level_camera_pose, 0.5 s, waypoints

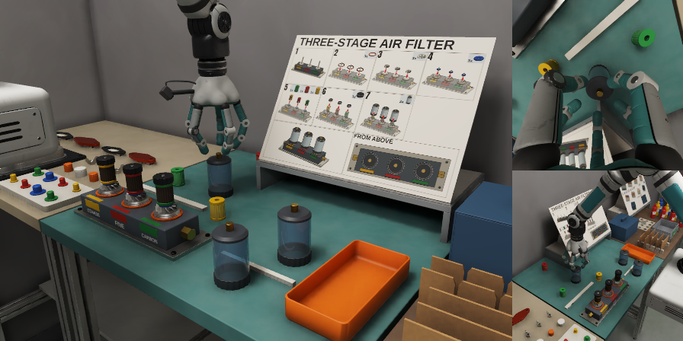R -92 271 942, 0 100 0, 65 0 76, 58, tips 0 -37 146, 35 -11 146, 22 30 147, -22 30 146, -35 -11 147. Base. Camera 391, -1 33 94, 100 3 0
R477568486500600500565500576058t500500500i500500500m500500500r500500500l500500500 B500500500

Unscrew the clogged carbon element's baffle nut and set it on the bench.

R471560469500600500599500489058i499500500r500499500
